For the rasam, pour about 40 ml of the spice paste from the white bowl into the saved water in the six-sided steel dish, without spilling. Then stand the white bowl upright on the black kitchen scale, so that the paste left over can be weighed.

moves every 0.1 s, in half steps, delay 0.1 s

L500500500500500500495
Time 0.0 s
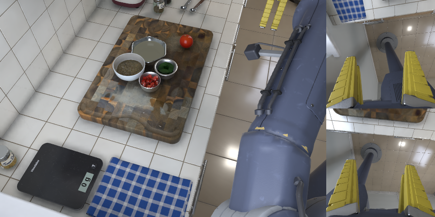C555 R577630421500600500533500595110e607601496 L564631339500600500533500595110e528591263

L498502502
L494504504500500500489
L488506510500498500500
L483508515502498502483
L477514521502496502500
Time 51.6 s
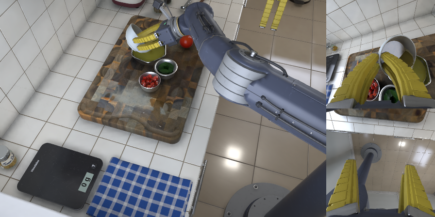C555 R577630421500600500533500595110e607601496 L479678442417553515530522593003e543620353

hold
hold
hold
hold
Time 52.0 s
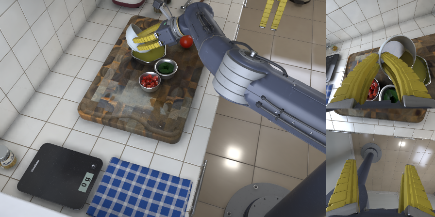C555 R577630421500600500533500595110e607601496 L479678442417553515530522593003e543620353

hold
hold
hold
hold
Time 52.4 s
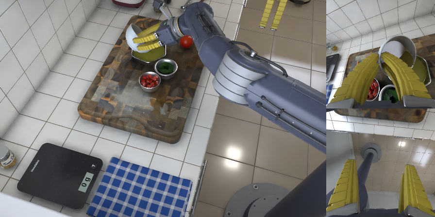C555 R577630421500600500533500595110e607601496 L479678442417553515530522593003e543620353

hold
hold
hold
hold
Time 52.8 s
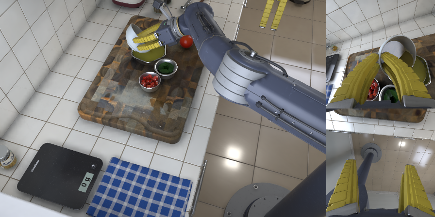C555 R577630421500600500533500595110e607601496 L479678442417553515530522593003e543620353

hold
hold
hold
hold
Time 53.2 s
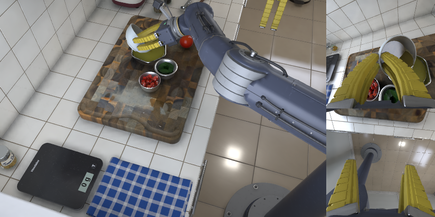C555 R577630421500600500533500595110e607601496 L479678442417553515530522593003e543620353

hold
hold
hold
hold
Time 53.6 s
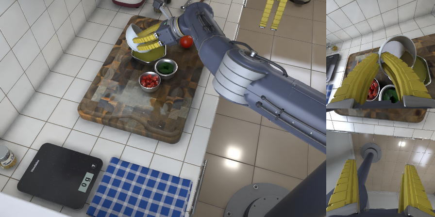C555 R577630421500600500533500595110e607601496 L480678442417553515530522593003e543620353

hold
hold
hold
hold
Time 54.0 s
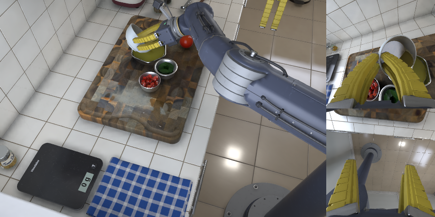C555 R577630421500600500533500595110e607601496 L480678442417553515530522593003e543620353

hold
hold
hold
hold
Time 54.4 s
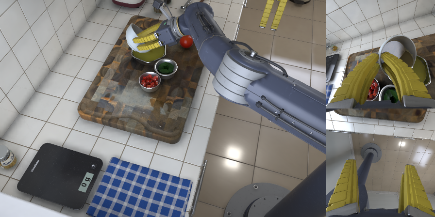C555 R577630421500600500533500595110e607601496 L480678442417553515530522593003e543620353

hold
hold
hold
hold
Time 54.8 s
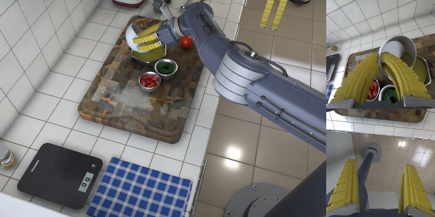C555 R577630421500600500533500595110e607601496 L480678442417553515530522593003e543620353

hold
hold
hold
hold
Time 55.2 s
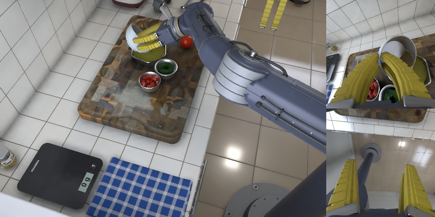C555 R577630421500600500533500595110e607601496 L480678442417553515530522593003e543620353

hold
hold
hold
hold
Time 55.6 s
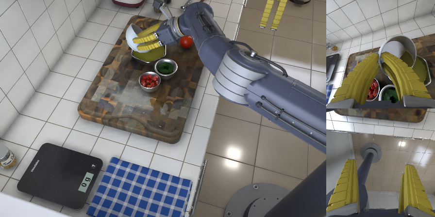C555 R577630421500600500533500595110e607601496 L480678442417553515530522593003e543620353

hold
hold
hold
hold
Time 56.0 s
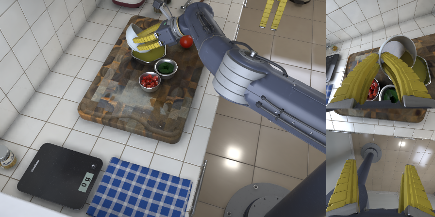C555 R577630421500600500533500595110e607601496 L480678442417553515530522593003e543620353

hold
hold
hold
hold
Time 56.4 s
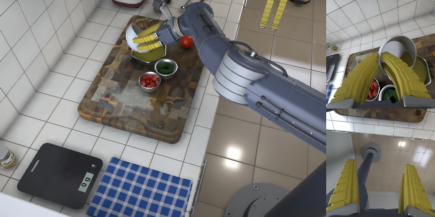C555 R577630421500600500533500595110e607601496 L480678442417553515530522593003e543620353

hold
hold
hold
hold
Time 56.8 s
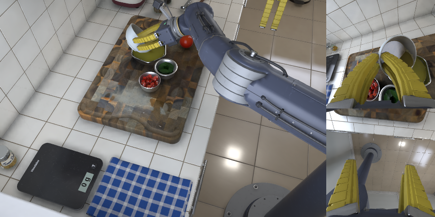C555 R577630421500600500533500595110e607601496 L480678442417553515530522593003e543620353

hold
hold
hold
hold
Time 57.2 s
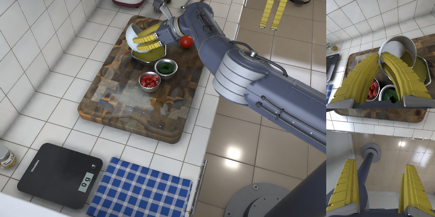C555 R577630421500600500533500595110e607601496 L480678442417553515530522593003e543620353

hold
hold
hold
hold
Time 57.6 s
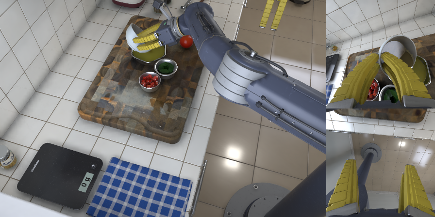C555 R577630421500600500533500595110e607601496 L480678442417553515530522593003e543620353

hold
hold
hold
hold
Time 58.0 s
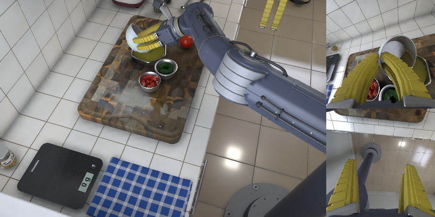C555 R577630421500600500533500595110e607601496 L479678442417553515530522593003e543620353

hold
hold
hold
hold
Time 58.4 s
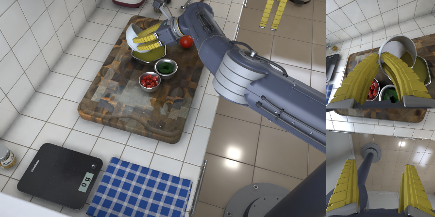C555 R577630421500600500533500595110e607601496 L480678442417553515530522593003e543620353

hold
hold
hold
hold
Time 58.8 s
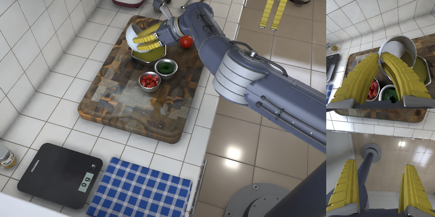C555 R577630421500600500533500595110e607601496 L480678442417553515530522593003e543620353

hold
hold
hold
hold
